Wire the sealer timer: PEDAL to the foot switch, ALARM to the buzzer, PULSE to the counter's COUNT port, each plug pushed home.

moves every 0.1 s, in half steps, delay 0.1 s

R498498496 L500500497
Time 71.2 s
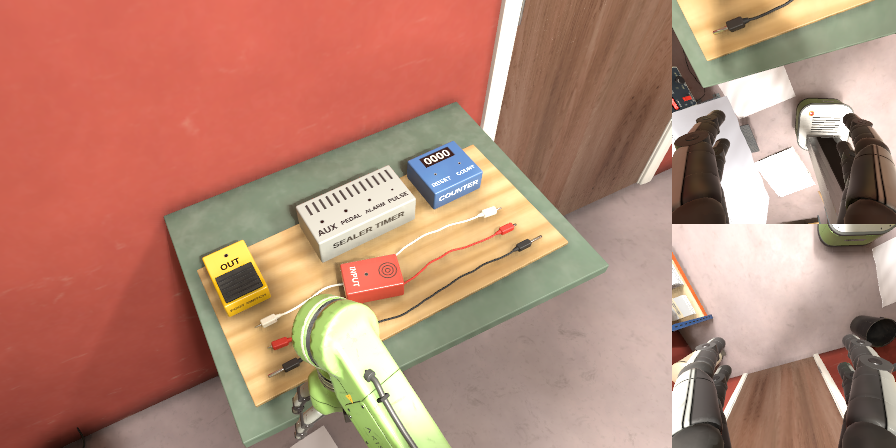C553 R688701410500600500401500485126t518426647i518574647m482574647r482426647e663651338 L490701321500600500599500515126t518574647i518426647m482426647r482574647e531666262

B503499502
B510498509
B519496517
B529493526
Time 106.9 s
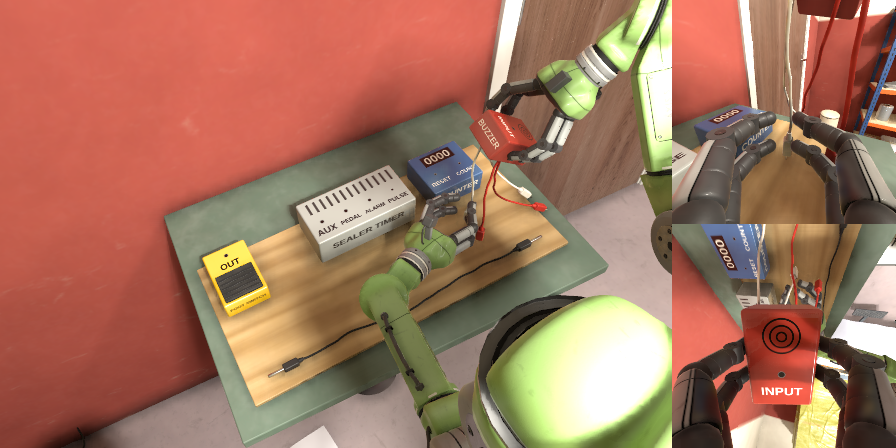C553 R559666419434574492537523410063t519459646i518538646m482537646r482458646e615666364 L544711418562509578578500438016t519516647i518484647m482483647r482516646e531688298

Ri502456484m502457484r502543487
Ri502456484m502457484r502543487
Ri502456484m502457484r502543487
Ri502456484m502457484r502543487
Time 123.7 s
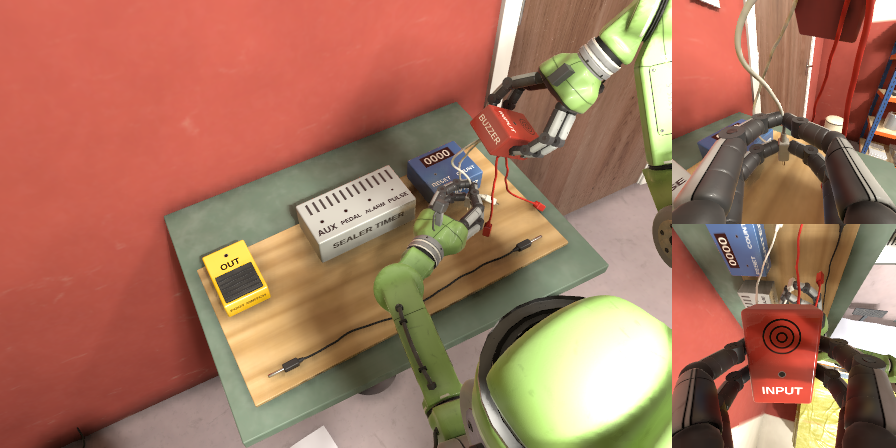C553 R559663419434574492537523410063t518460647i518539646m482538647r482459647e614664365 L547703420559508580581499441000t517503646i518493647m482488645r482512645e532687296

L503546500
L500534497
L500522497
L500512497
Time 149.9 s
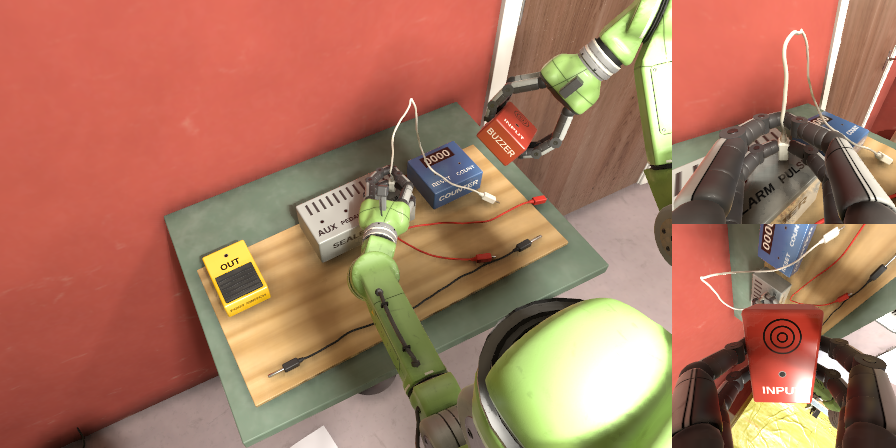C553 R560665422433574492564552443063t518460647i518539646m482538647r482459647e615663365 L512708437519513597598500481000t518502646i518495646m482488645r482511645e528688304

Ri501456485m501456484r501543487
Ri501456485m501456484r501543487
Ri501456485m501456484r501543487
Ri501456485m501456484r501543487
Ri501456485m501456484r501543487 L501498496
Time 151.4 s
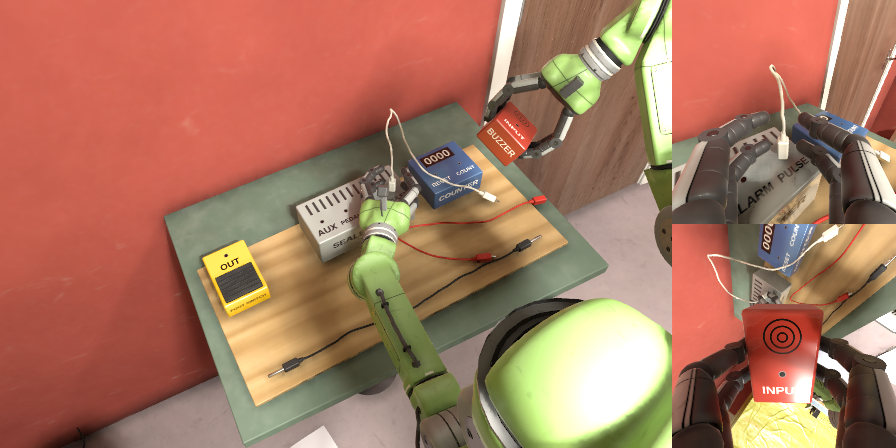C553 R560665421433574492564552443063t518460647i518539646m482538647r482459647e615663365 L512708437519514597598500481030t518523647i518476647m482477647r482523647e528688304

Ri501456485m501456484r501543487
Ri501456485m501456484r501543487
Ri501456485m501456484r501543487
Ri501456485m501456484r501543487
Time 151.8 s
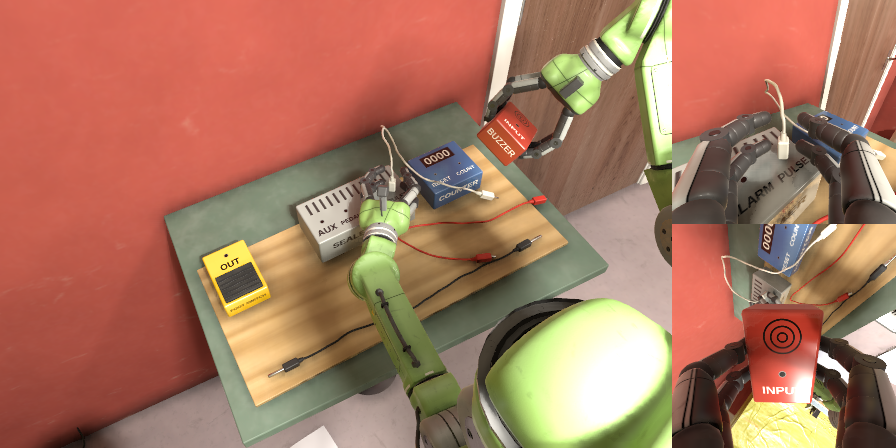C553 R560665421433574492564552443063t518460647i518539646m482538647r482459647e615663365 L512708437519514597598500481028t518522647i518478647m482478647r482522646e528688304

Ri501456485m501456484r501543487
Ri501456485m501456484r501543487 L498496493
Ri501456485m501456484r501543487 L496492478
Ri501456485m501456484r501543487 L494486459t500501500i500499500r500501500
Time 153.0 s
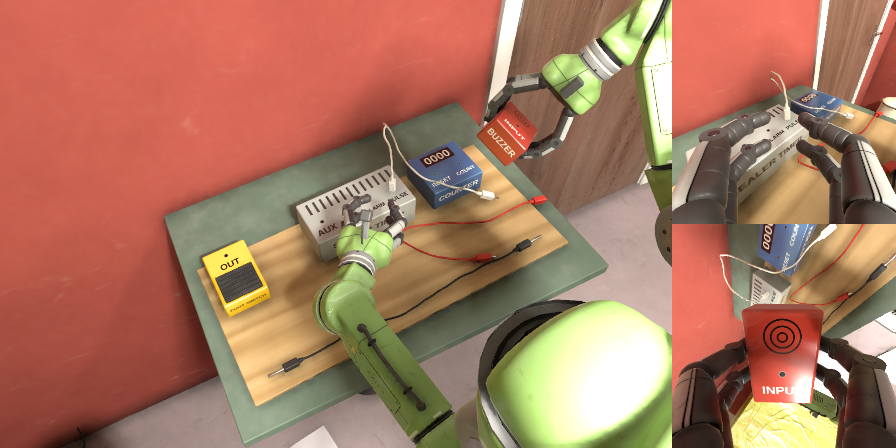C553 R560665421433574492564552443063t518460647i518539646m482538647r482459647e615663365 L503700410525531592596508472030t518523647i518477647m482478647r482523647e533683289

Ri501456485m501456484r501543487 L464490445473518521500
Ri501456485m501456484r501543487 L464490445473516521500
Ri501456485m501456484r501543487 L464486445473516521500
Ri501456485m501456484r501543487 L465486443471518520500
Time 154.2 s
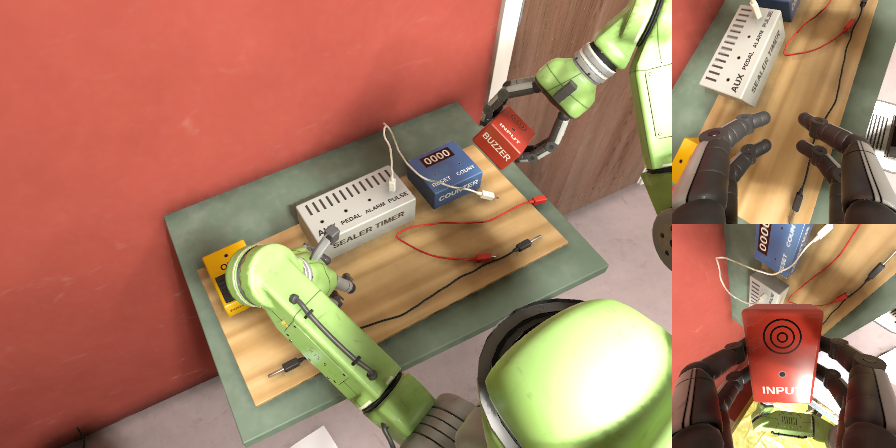C553 R557668420437578494565547440063t518460647i518539646m482538647r482459647e613665363 L481703375524587543570516430030t518523647i518477647m482478647r482523647e520671299

R458538475496516483500i501456485m501456484r501543487 L474516457474518519500
R457538476495518482500i501456485m501456484r501543487 L475514456474516519500
R457536476495518482500i501456485m501456484r501543487 L475512456473516521500
R457536476496516483500i501456485m501456484r501543487 L475512456473516521500
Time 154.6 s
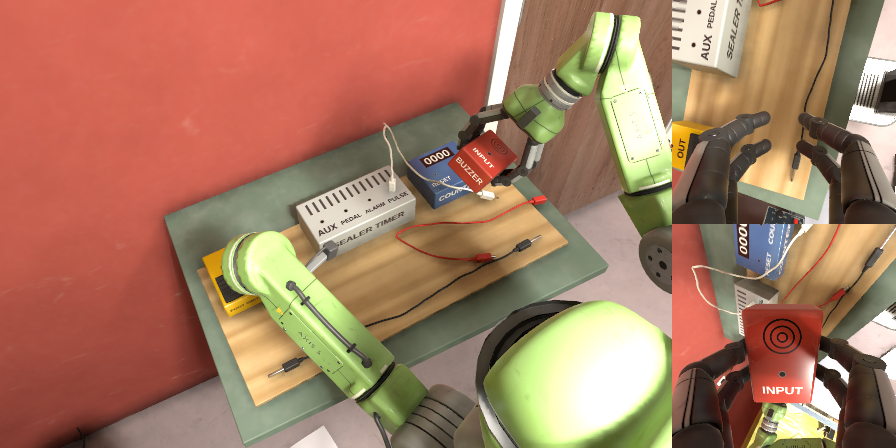C553 R548678415448585499562537431063t518460647i518539646m482538647r482459647e608669359 L474707366515596523559510420030t518523647i518477647m482478647r482523647e519669301

R459536476498516482500i501456485m501456484r501543487 L474514457472516518500
R459538476498516482500i501456485m501456484r501543487 L474514460474516517500
R459540476496516483500i501456485m501456484r501543487 L482512470481512515500
R461542475495516482500i501456485m501456484r501543487 L491506481488506510500
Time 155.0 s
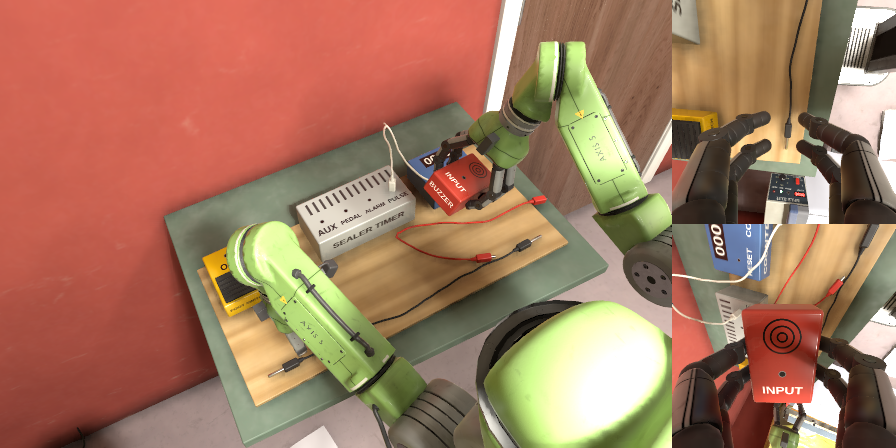C553 R540686411459591502558528424063t518460647i518539646m482538647r482459647e604670358 L469710358505600505549502413030t518523647i518477647m482478647r482523647e519669302

R459542476496516483500i501456485m501456484r501543487 L500502489
R455540475496516483500i501456485m501456484r501543487
R454536474496516483500i501456485m501456484r501543487
R452530472498514485500i501456485m501456484r501543487
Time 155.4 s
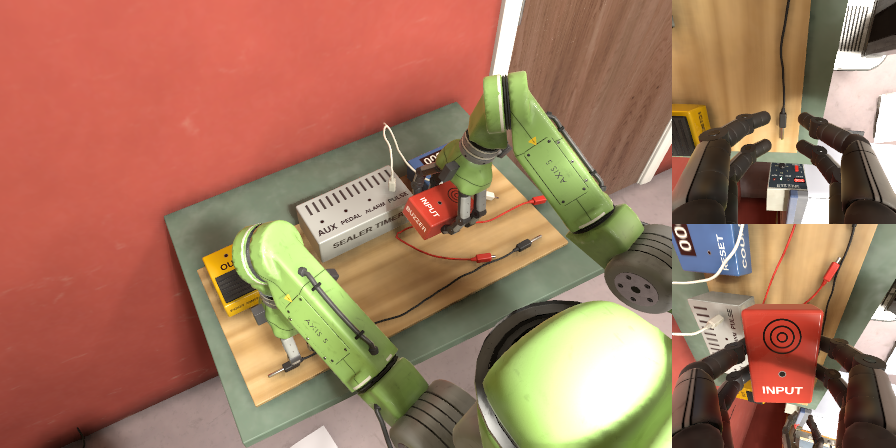C553 R530696407472596503552517416063t518460647i518539646m482538647r482459647e597672357 L468711355500600499547499412030t518523647i518477647m482478647r482523647e519670302

R452530472497514486500i501456485m501456484r501543487
R452530475497514486500i501456485m501456484r501543487
R455530478498516485500i501456485m501456484r501543487
R454530479498516485500i501456485m501456484r501543487
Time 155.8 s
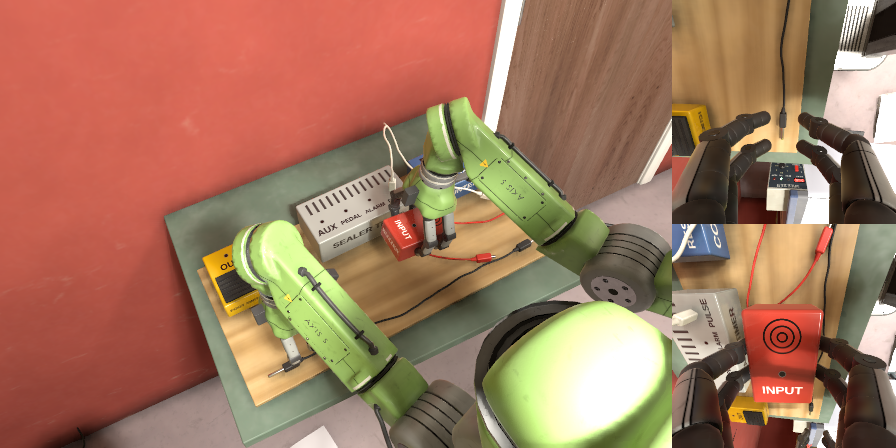C553 R519706401486599502543508410063t518460647i518539646m482538647r482459647e585671358 L467711355500600499547499412030t518523647i518477647m482478647r482523647e519670302

R454532479497514486500i501456485m501456484r501543487
R457536479497512486500i501456485m501456484r501543487
R464544483498510490500i501456485m501456484r501543487
R475546488500508494500i501456485m501456484r501543487
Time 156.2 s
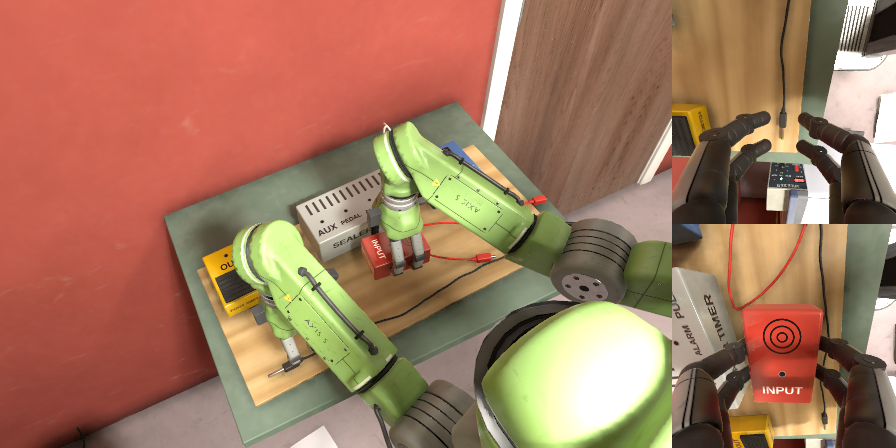C553 R510713397497600501534502406063t518460647i518539646m482538647r482459647e577669359 L467711355500600499547499412030t518523647i518477647m482478647r482523647e519670302

R491536492500504497500i501456485m501456484r501543487
R501522496i501456485m501456484r501543487
R506508497i501456485m501456484r501543487
Ri501456485m501456484r501543487
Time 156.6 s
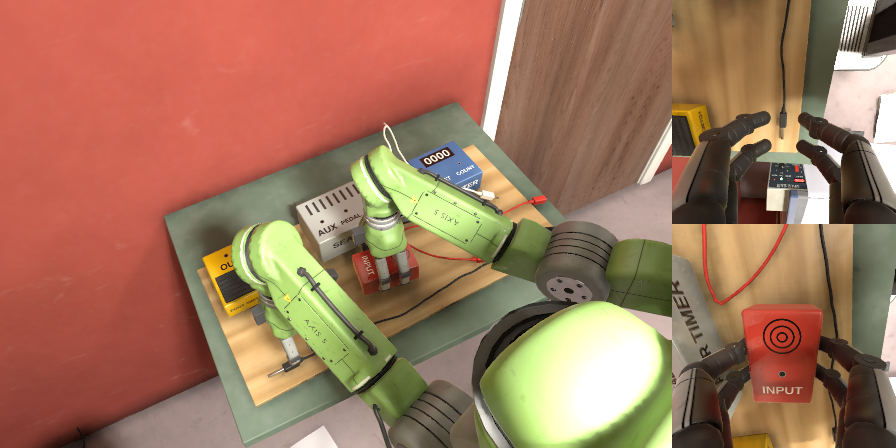C553 R506723395501600500531500405063t518460647i518539646m482538647r482459647e573671359 L467711355500600499547499412030t518523647i518477647m482478647r482523647e519670302

Ri501456485m501456484r501543487
Ri501456485m501456484r501543487
Ri501456485m501456484r501543487
Ri501456485m501456484r501543487
R504492501i501456485m501456484r501543487 L504498501
R504490501i501456485m501456484r501543487 L506498500
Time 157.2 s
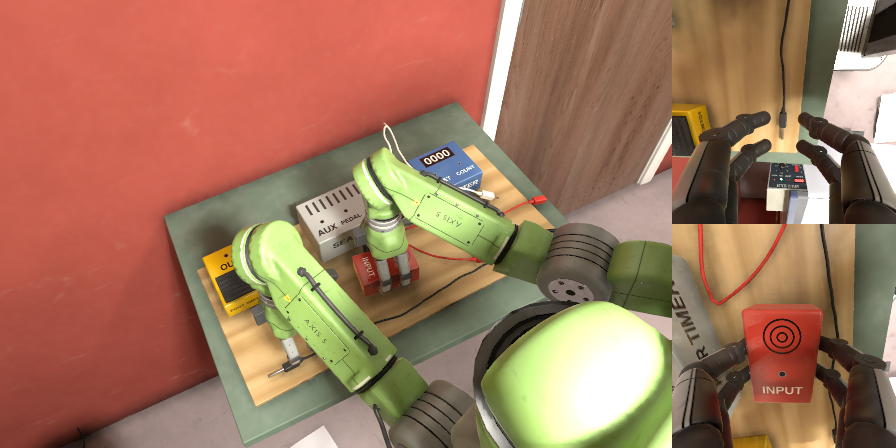C553 R506723395501600500531500405063t518460647i518539646m482538647r482459647e574671359 L467711355500600499547499412030t518523647i518477647m482478647r482523647e519670302

Ri501456485m501456484r501543487
Ri501456484m501456484r501543487 L504498498
R504494498i501456484m501456484r501543487
Ri501456485m501456484r501543487
R503496500i501456485m501456484r501543487
R501500499i501456485m501456484r501543487
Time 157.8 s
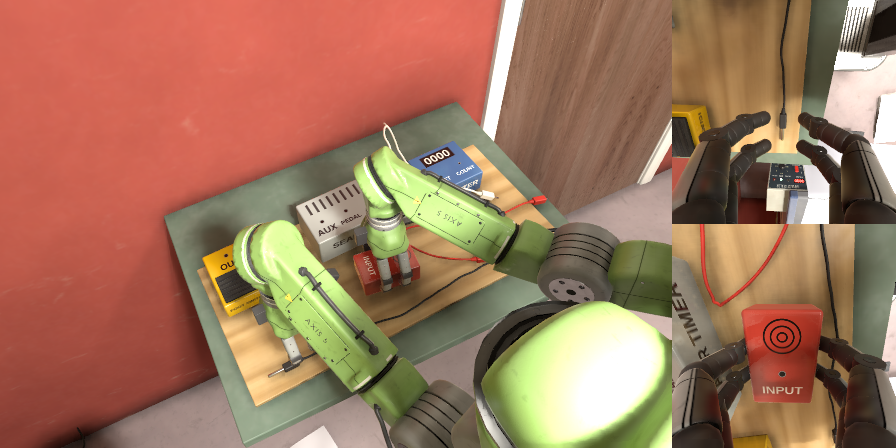C553 R507723396501600500531500405063t518460647i518539646m482538647r482459647e574671359 L468711355500600499547499412030t518523647i518477647m482478647r482523647e519670302

R501504499i501456484m501456484r501543487
R501506496i501456484m501456484r501543487
R501506496i501456485m501456484r501543487
R500506497i501456485m501456484r501543487
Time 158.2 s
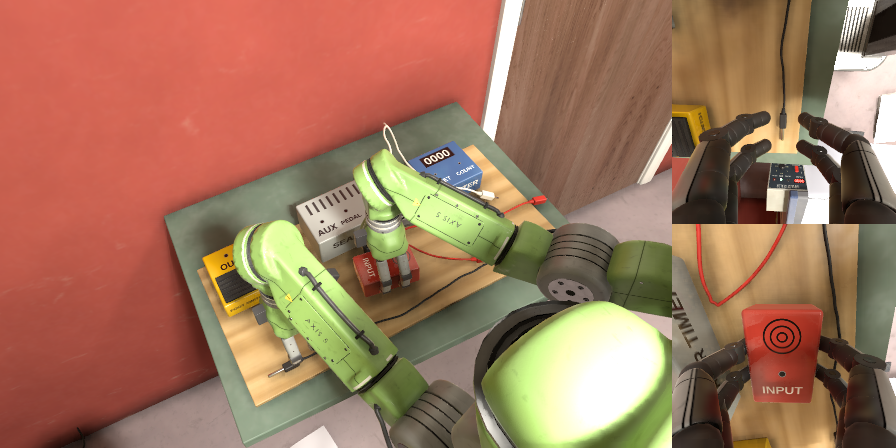C553 R506725395501600500531500405063t518460647i518539646m482538647r482459647e574672359 L468711355500600499547499412030t518523647i518477647m482478647r482523647e519670302

R501506499i501456484m501456484r501543487
R503506500i501456484m501456484r501543487
R503502500i501456484m501456484r501543487
R503498500i501456485m501456484r501543487
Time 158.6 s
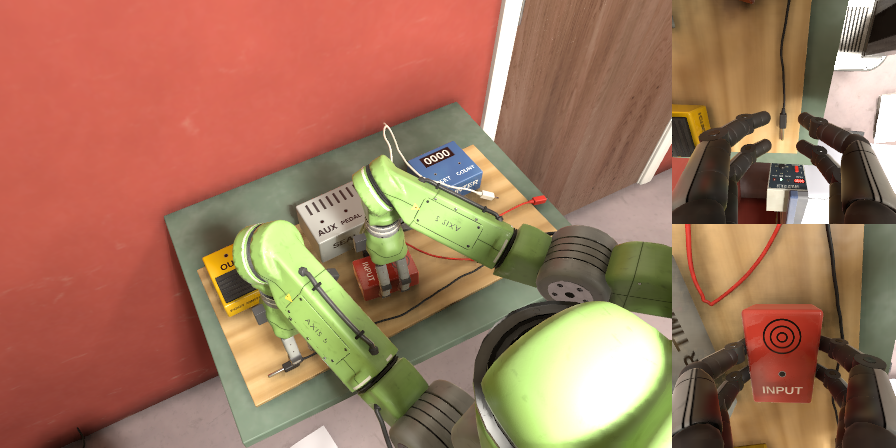C553 R506727395501600500531500405063t518460647i518539646m482538647r482459647e574673359 L468711355500600499547499412030t518523647i518477647m482478647r482523647e519670302

Ri501456484m501456484r501543487
Ri501456484m501456484r501543487
Ri501456484m501456484r501543487
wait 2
R501496499
R501498499
hold
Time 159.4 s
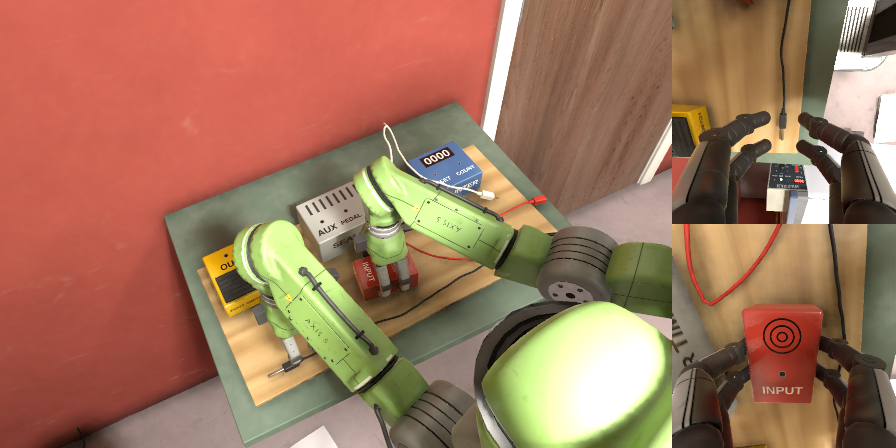C553 R506728395500600501531501405063t518460647i518539646m482538647r482459647e574673358 L468711355500600499547499412030t518523647i518477647m482478647r482523647e519670302

hold
R503496500t500524494i501464489m501464489r501535491
Rt500510499i500485498m500485498r500514499
Rt500499500i500501500m500500501r500500501
Rt500499500i500501500m500501500r500499500
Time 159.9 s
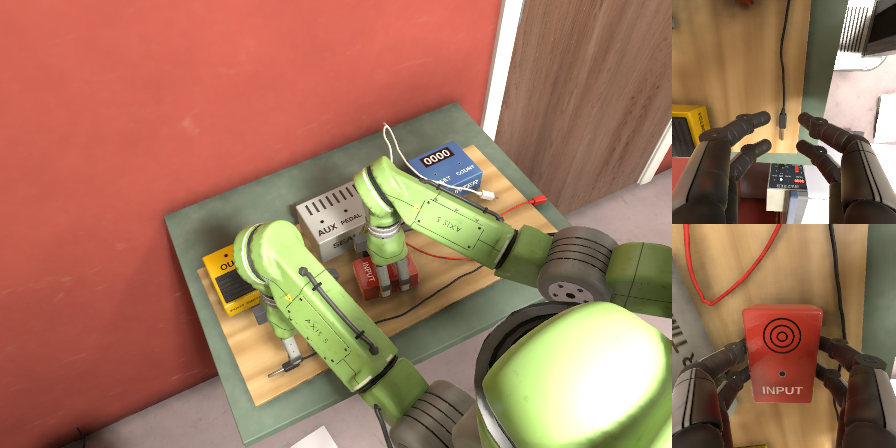C553 R506728395500600501531501405065t518459647i518540646m482539647r482458647e574673359 L468711355500600499547499412030t518523647i518477647m482478647r482523647e519670302

R501496499t500498500i500501500m500501500r500499500
Rt500498500i500501500m500501500r500498500
Rt500495500i500504500m500505500r500495500
Rt500491500i500511500m500513499r500490500
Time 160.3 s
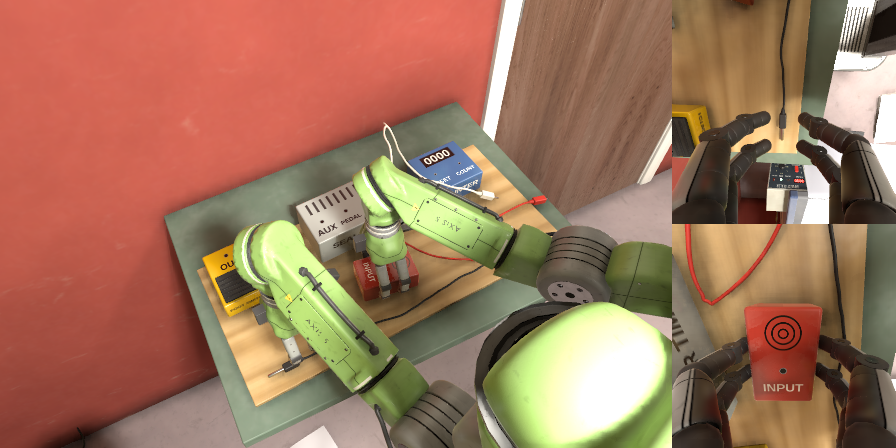C553 R506727395500600501531500405072t518455647i518543647m482542647r482455647e573673359 L468711355500600499547499412030t518523647i518477647m482478647r482523647e519670302

Ri500510500m500510499r500492499
Ri500506500r500496499
hold
R503492500
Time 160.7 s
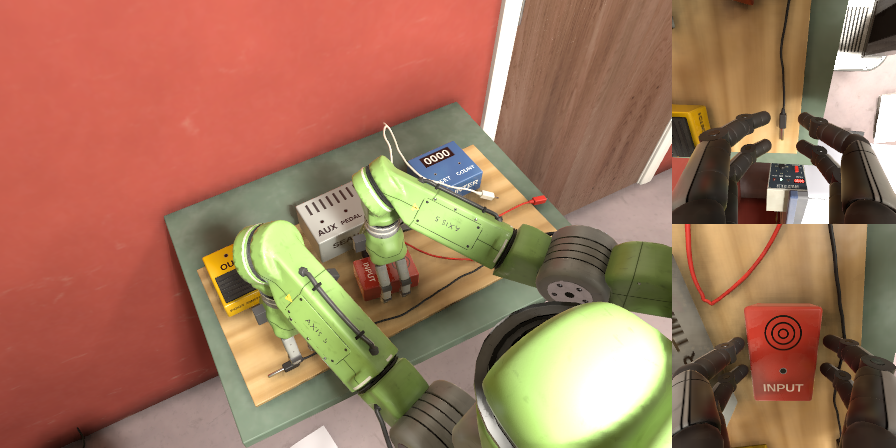C553 R506727395501600501531500405088t518448647i518552647m482552647r482448647e573673359 L468711355500600499547499412030t518523647i518477647m482478647r482523647e519670302

R503476500
R504456501500502500500
R507432504500508500500
R516428506500516500500t500502500i500498500m500498500r500502500
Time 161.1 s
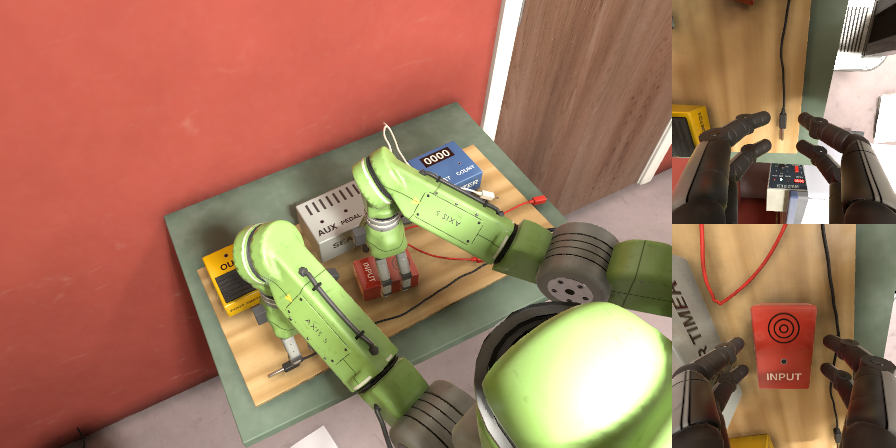C553 R506721396500600501530500405088t518448647i518552647m482552647r482448647e573671359 L468711355500600499547499412030t518523647i518477647m482478647r482523647e519670302

R524452506499526499500
R531480507499534499500t500503500i500497500m500496500r500504500
R533490509499538499500t500506500i500495500m500494500r500506500
R533490509500538500500t500499500i500499500m500499500r500501500
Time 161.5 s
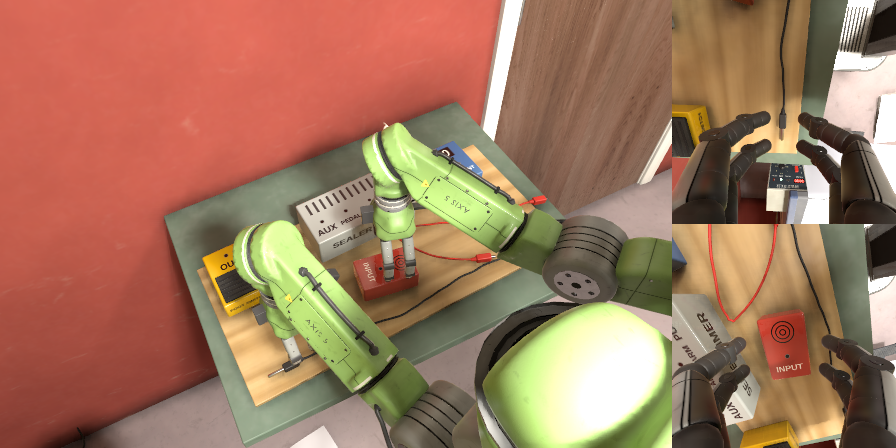C553 R511712397500600500510500400083t518451647i518550647m482549646r482451647e575668360 L468711355500600499547499412030t518523647i518477647m482478647r482523647e519670302

R533488509500538500500t500499500i500497500m500497500r500503500
R533488509499536499500t500508499i500485499m500485499r500515499
R534488507499536499500t500503500i500496500m500497500r500503500
R536488506501536499500t500503500i500498500m500499500r500501500e521490498 Le499502501
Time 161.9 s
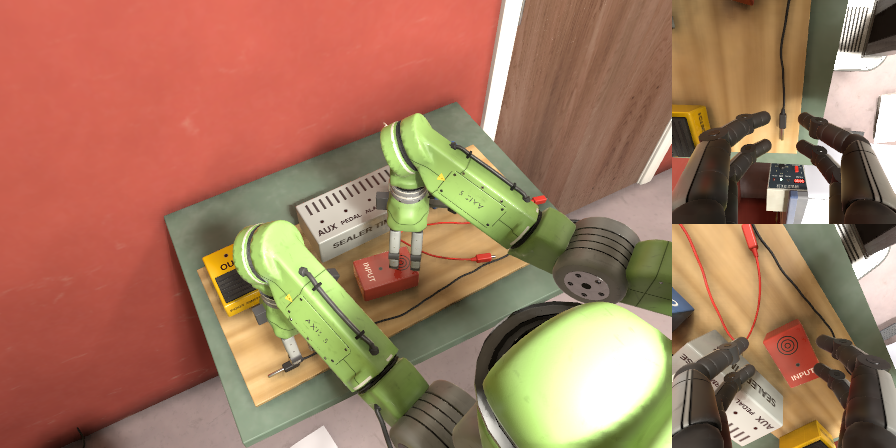C553 R518710399500600500482500402069t518456646i518540646m482540646r482460646e579670360 L468711355500600499547499412030t518523647i518477647m482478647r482523647e519670302

R534488507501538499500t500501500
R533490509499538499500t500504500i500499500m500499500r500501500
R534490510499536499500t500504500i500493500m500492500r500508500
R533488511500536500500t500501500i500499500m500499500r500501500
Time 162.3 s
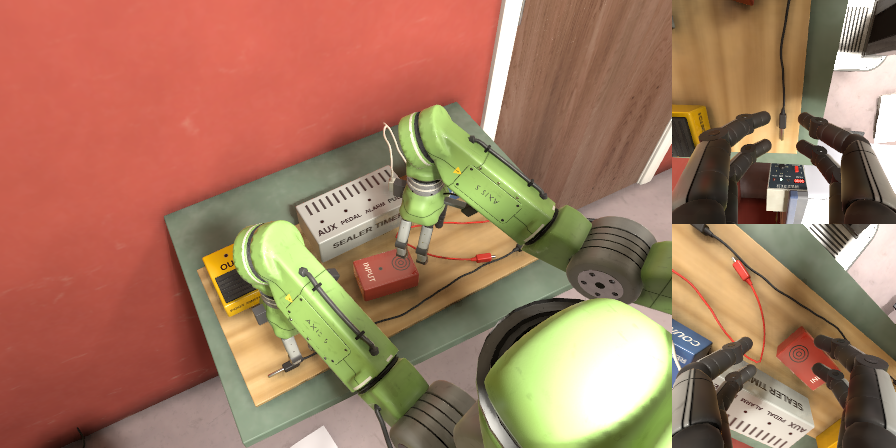C553 R525707401501600500452500412065t518459646i518540647m482540646r482460646e585669359 L468711355500600499547499412030t518523647i518477647m482478647r482523647e519670302

R533490511500536500500t500503500i500497500m500497500r500503500
R535492513500536500500t500509499i500489498m500489498r500511498
R535496513500538497500t500504500i500498500m500498500r500502500
R536500514500538497500t500505500i500493500m500493500r500507500
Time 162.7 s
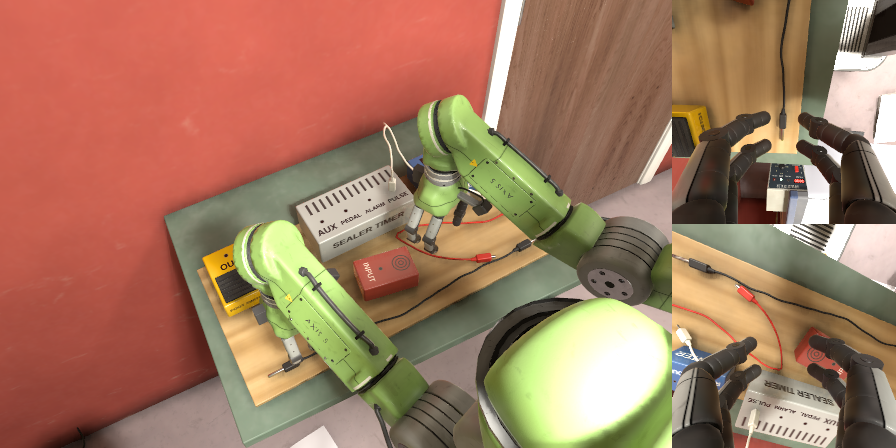C553 R531706404500600500433500426053t518465646i518533646m482533646r482467646e588669359 L468711355500600499547499412030t518523647i518477647m482478647r482523647e519670302

R538502518500536500500t500499501i500503501m500503501r500497501
R538502518500536500500t500501500i500501500m500501500r500499500
R539504517499536499500i500502500m500502500r500498500
R539502517500538500500t500502500i500498500m500498500r500502500
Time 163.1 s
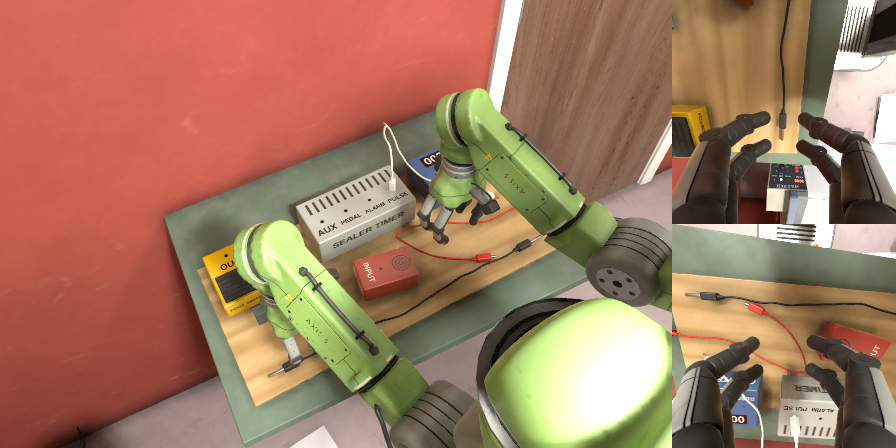C553 R539707407501600499415500448052t518466647i518534646m482534646r482466646e592671360 L468711355500600499547499412030t518523647i518477647m482478647r482523647e519670302

R537502515500538500500t500505499i500492499m500492499r500508499
R535500516501536499500t500502500i500498500m500498500r500502500
R535500516501536499500t500505499i500494499m500494499r500506499
R536502517500538500500t500500501i500500501m500500501r500500501
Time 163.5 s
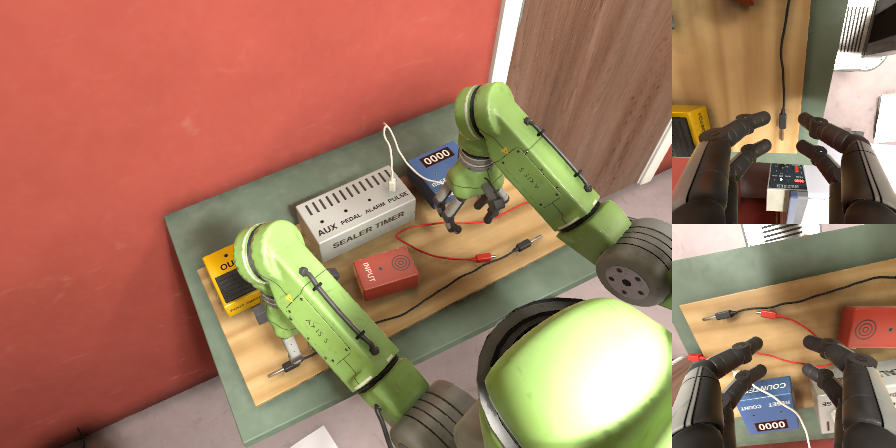C553 R546707411501600499404500473045t518469646i518529646m482529646r482471646e596672360 L468711355500600499547499412030t518523647i518477647m482478647r482523647e519670302

R536502517500538500500t500501500i500497500m500497500r500503500
R536502517500538500500t500500501i500500501m500500501r500500501
R536500517500538500500t500503500i500497500m500497500r500503500
R535502516499536499500t500501500i500499500m500499500r500501500
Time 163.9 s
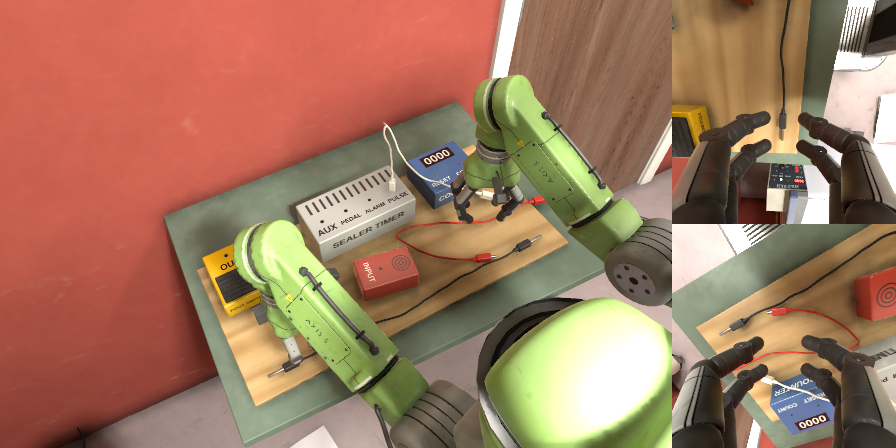C553 R554708415500600499400500502041t518471647i518528647m482528646r482472646e599672360 L468711355500600499547499412030t518523647i518477647m482478647r482523647e519670302

R533502517500536497500t500502499i500496499m500497499r500503499
R535502518501536499500t500506499i500491498m500491498r500509498
R538502518500536500500t501500500i500500501m500500501r500500501
R538506518500538500500t500503499i500496499m500495499r500505499
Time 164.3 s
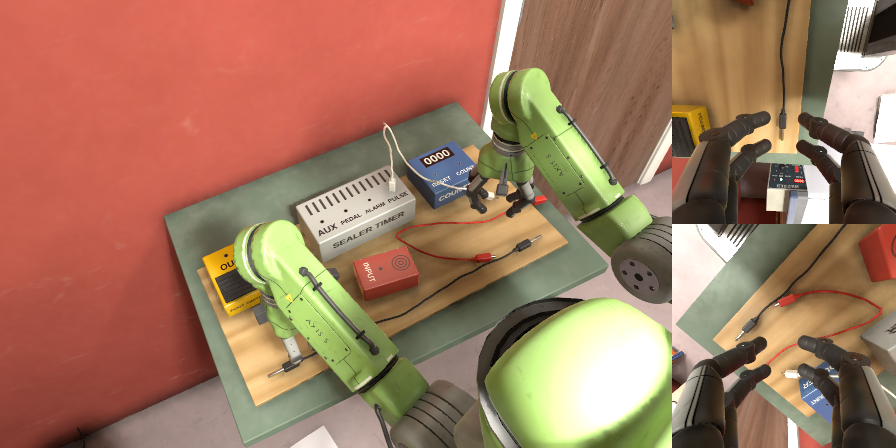C553 R561708419500600498404501529031t518475646i518522645m482522645r482478645e602672361 L468711355500600499547499412030t518523647i518477647m482478647r482523647e519670302

R533510520499538501500t500500501i500503501m500503501r500497501
R531516523499536501500t500499500i500501500m500500501r500500501
R532518524499536501500t500500501i500503501m500503501r500497501
R534520523499536501500i500501500m500501500r500499500
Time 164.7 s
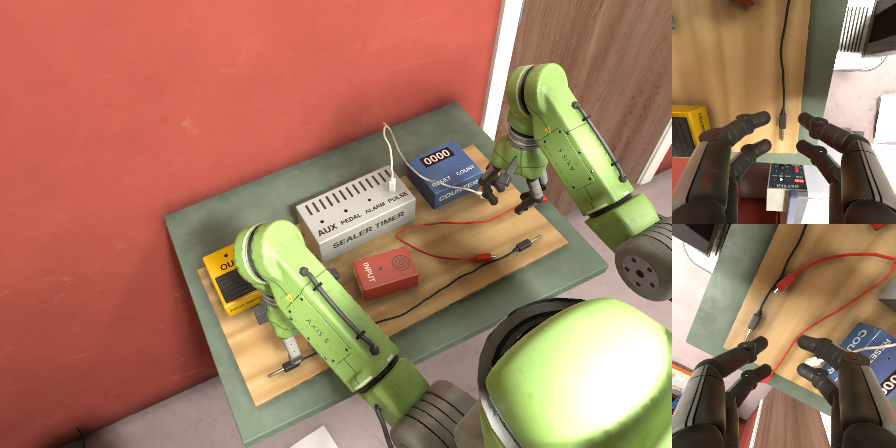C553 R568711424499600497416501554033t518475646i518523646m482523647r482477647e604675363 L468711355500600499547499412030t518523647i518477647m482478647r482523647e519670302

R534518523500536503500
R532518524500536503500i500499500m500499500r500501500
R531520526497538503500t500504499i500494499m500493499r500507499
R529520524497538503500t500501500i500499500m500499500r500501500
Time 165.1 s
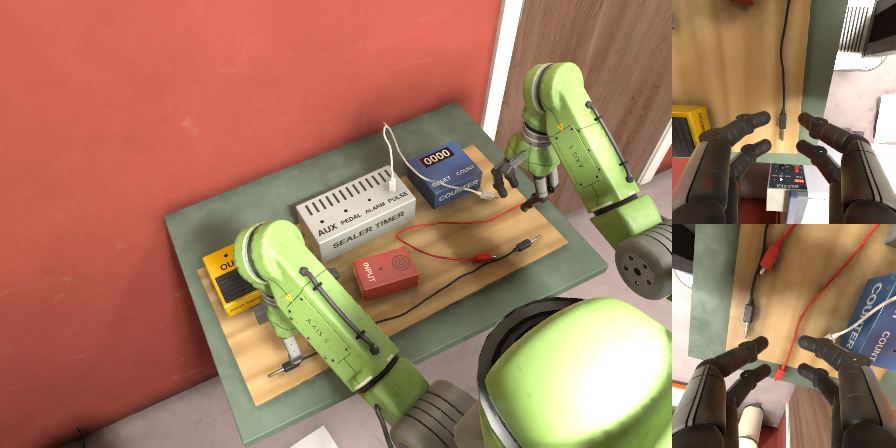C553 R574716429496600497434500575032t518476647i518523646m482523646r482477646e607679365 L468711355500600499547499412030t518523647i518477647m482478647r482523647e519670302

R531518523499536501500t500501500
R531516523500536503500i500501501
R528516523500536503500r500499500
R523512519499532501500
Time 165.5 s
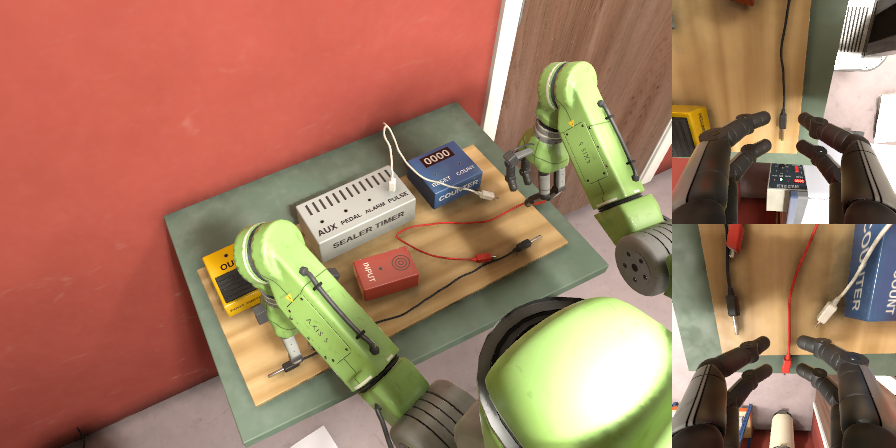C553 R581720436493600497460500592029t518477646i518522647m482522646r482478646e609684369 L468711355500600499547499412030t518523647i518477647m482478647r482523647e519670302

R513506509
R504500501
hold
hold
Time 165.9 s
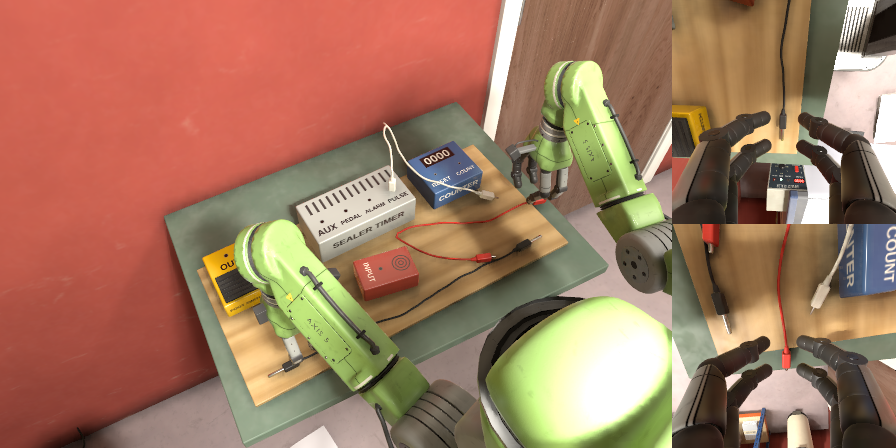C553 R583721437492600496467501594029t518477646i518522647m482522646r482478646e610685370 L468711355500600499547499412030t518523647i518477647m482478647r482523647e519670302

hold
hold
R500498497
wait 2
R504502501500506500500
R509504505500512500500
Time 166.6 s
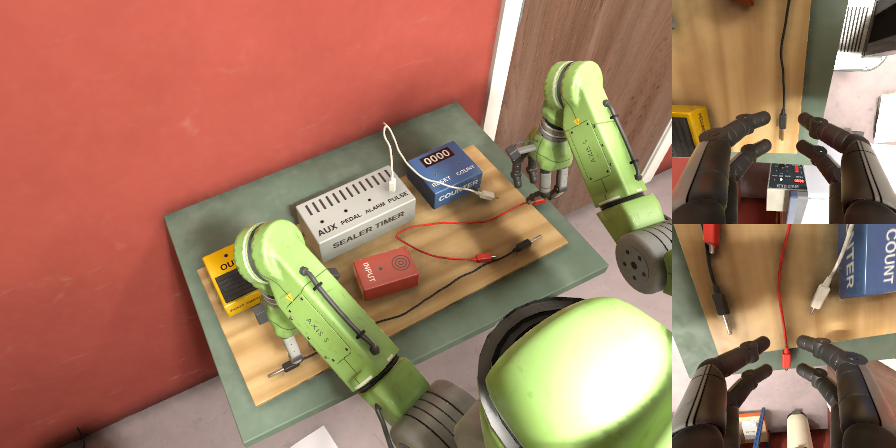C553 R583721437492600497468501595029t518477646i518522647m482522646r482478646e610685370 L468711355500600499547499412030t518523647i518477647m482478647r482523647e519670302

R507502504
hold
hold
hold
R501506499t500502500i500497499m500497500r500502500
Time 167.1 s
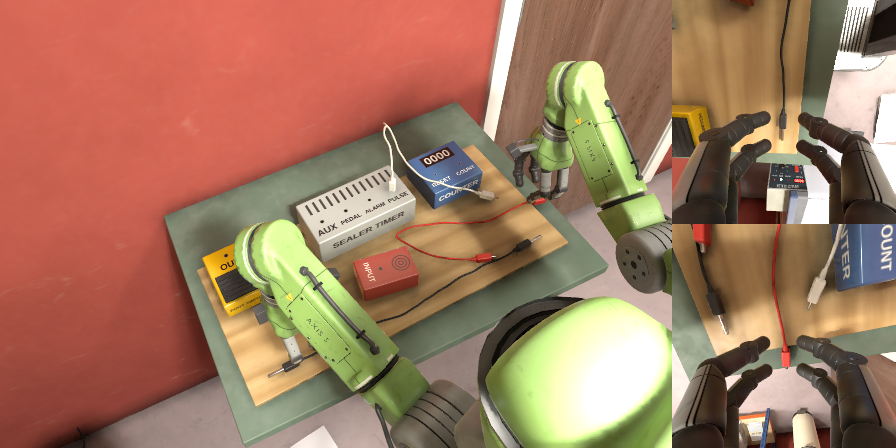C553 R584722438492600497472501596029t518477646i518522647m482522646r482478646e610686371 L468711355500600499547499412030t518523647i518477647m482478647r482523647e519670302

R501516499501500501500t500505498i500491497m500492498r500508498
R500526500t500501500i500497500m500498500r500502500
R501532501t500504499i500494498m500494498r500506498
R501534499t500499501i500504501m500503501r500498501
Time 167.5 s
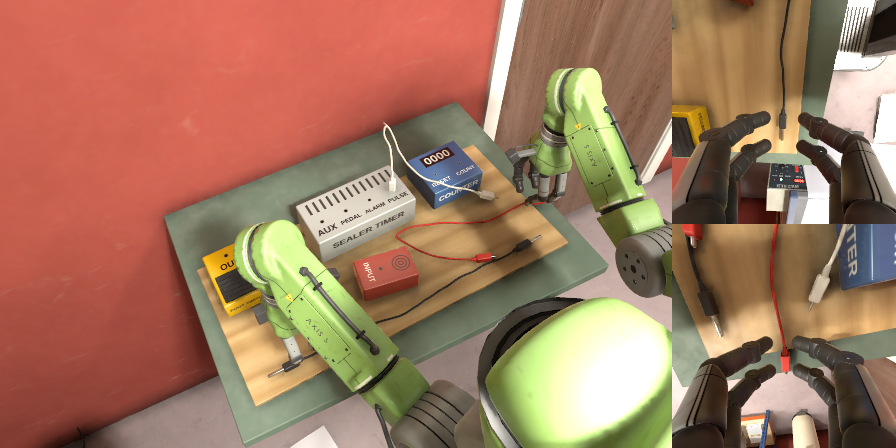C553 R584727438492600497471500596020t518481646i518516646m482518646r482482645e611688370 L468711355500600499547499412030t518523647i518477647m482478647r482523647e519670302

R501532499i500504501
R501524499501500501500
R501516499r500498501
hold
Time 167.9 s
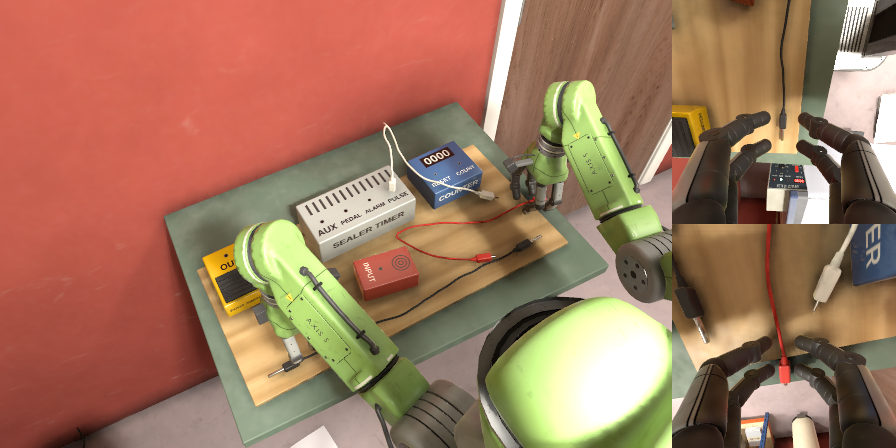C553 R584732438491600498471500596024t518480646i518519646m482520646r482480646e611690369 L468711355500600499547499412030t518523647i518477647m482478647r482523647e519670302

hold
R501506499
Rt500500501
Rt500502501i500500501m500498500r500502500
R498508496t500504499i500494498m500493498r500509497
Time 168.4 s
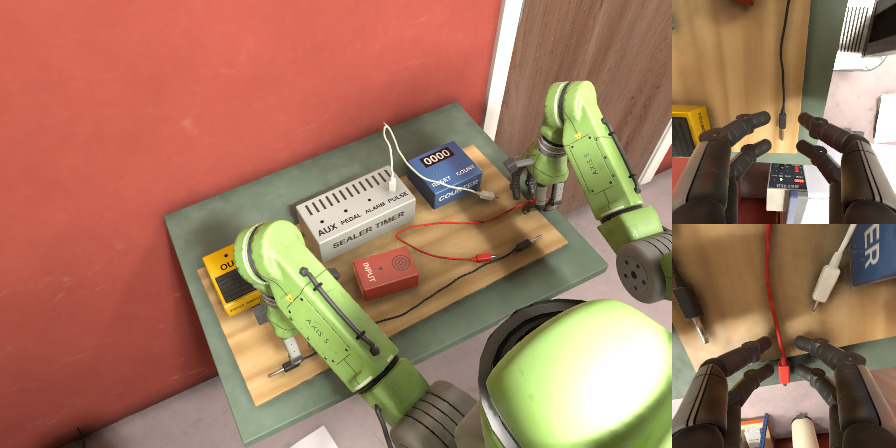C553 R584732439491600498471500596024t518480646i518519646m482520646r482480647e611690369 L468711355500600499547499412030t518523647i518477647m482478647r482523647e519670302

Rt500511496i500484494m500483494r500518493
R498510496t500518493i500475489m500475489r500525489
Rt500517493i500480491
R499504499t500509497i500489496m500481492r500519492
